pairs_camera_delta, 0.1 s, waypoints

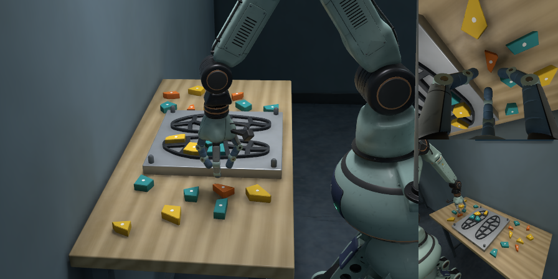R 23 68 1374, 4 87 49, -91 23 -35, 41, tips 0 -29 146, 24 14 147, -24 14 147. Base. Camera 784, -4 -88 -47

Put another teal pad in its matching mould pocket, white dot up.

position x=+1 y=+48 z=-65 rotation rx=-0.6 ry=+0.8 rz=+0.3 grip=+1 thumb thumb_x=+0 thumb_y=+0 thumb_z=+0 index index_x=+0 index_y=+0 index_z=+0 middle middle_x=+0 middle_y=+0 middle_z=+0 | base forward=+0 left=+0 turn_left=+0.0
